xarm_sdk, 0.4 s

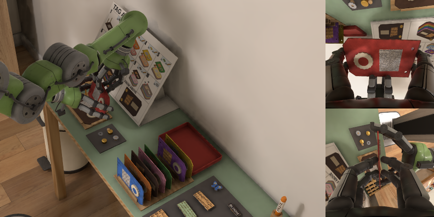R 507 55 193, -40 5 -91, -90 13 41, 4, tips 18 -10 146, 18 10 147, -18 10 146, -18 -10 146. L 499 54 147, 91 -13 -40, 14 99 -1, 126, tips 18 83 141, 18 -82 142, -18 -82 142, -18 84 141. Base. Camera -11 -1001 1239, 43 58 -70, 84 -53 8
right.set_servo_cartesian([507.2, 55.4, 192.6, 156.0, -0.1, -97.9])
right.set_gripper_position(26)
right.move_thumb(18.4, -10.0, 146.4)
right.move_index(18.4, 9.9, 146.5)
right.move_middle(-18.4, 9.9, 146.3)
right.move_ring(-18.4, -10.0, 146.2)
left.set_servo_cartesian([498.7, 54.5, 146.9, -179.1, 66.7, 173.0])
left.set_gripper_position(850)
left.move_thumb(18.4, 83.3, 140.7)
left.move_index(18.4, -81.6, 142.3)
left.move_middle(-18.4, -81.9, 141.6)
left.move_ring(-18.4, 84.2, 140.5)
base.move(0.0, 0.0, 0.0)

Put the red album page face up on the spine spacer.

right.set_servo_cartesian([513.7, 37.6, 209.7, 157.2, 0.1, -97.1])
right.set_gripper_position(34)
right.move_thumb(18.4, -9.7, 146.3)
right.move_index(18.4, 10.9, 146.5)
right.move_middle(-18.4, 10.9, 146.3)
right.move_ring(-18.4, -9.7, 146.1)
left.set_servo_cartesian([498.7, 55.2, 146.5, -179.2, 66.6, 173.0])
left.move_thumb(18.4, 79.0, 142.8)
left.move_index(18.4, -73.6, 146.3)
left.move_middle(-18.4, -75.9, 144.6)
left.move_ring(-18.4, 73.3, 145.5)
base.move(0.2, -0.2, 0.0)
